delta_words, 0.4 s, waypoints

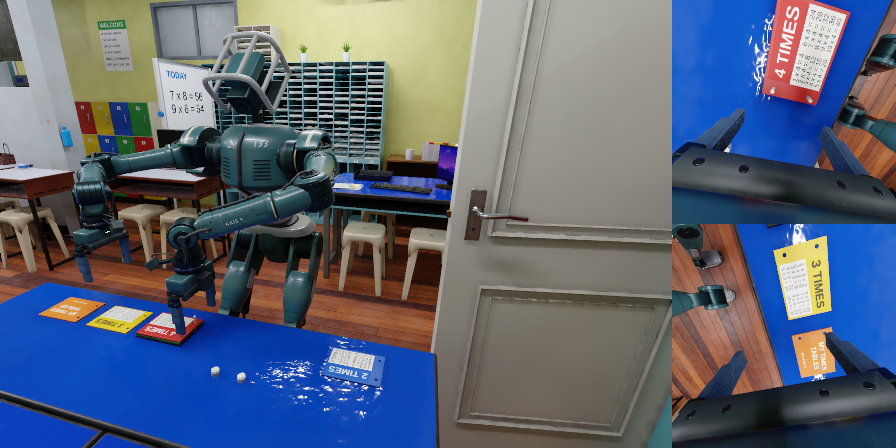R -616 425 820, 0 100 0, -25 0 -97, 110. L -326 475 680, 0 100 0, 25 0 97, 104. Base. Camera 540, 0 33 94, 100 -1 0

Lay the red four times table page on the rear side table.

R left 17 up 19 away 23 tipaway 0 L left 65 down 5 away 18 tipaway 0
